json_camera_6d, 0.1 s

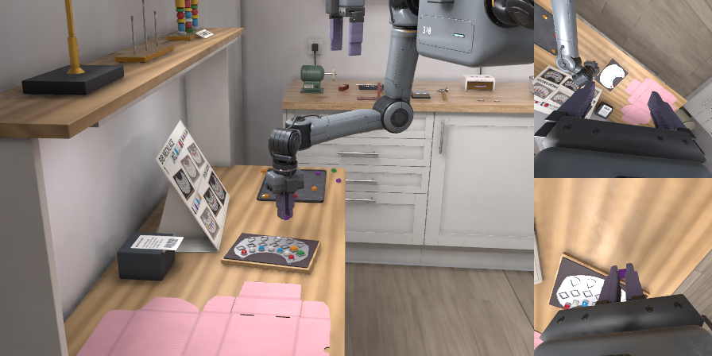R 51 99 1690, 1 94 33, 90 -16 41, 14. L 183 -306 1412, 1 95 32, 30 31 -90, 94. Base. Camera 709, -1 -95 -32
{"right": {"position": [0.051, 0.099, 1.690], "rotation": [-0.436, -0.290, 0.852, 0.900, -0.155, 0.408], "gripper": 0.014}, "left": {"position": [0.183, -0.306, 1.412], "rotation": [0.954, -0.106, 0.280, 0.299, 0.305, -0.904], "gripper": 0.094}, "base": [0.000, 0.000, 0.000]}

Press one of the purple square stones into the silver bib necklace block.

{"right": {"position": [0.048, 0.117, 1.635], "rotation": [-0.467, -0.279, 0.839, 0.884, -0.160, 0.439], "gripper": 0.000}, "left": {"position": [0.183, -0.306, 1.411], "rotation": [0.954, -0.106, 0.279, 0.299, 0.306, -0.904], "gripper": 0.094}, "base": [0.000, 0.000, 0.000]}
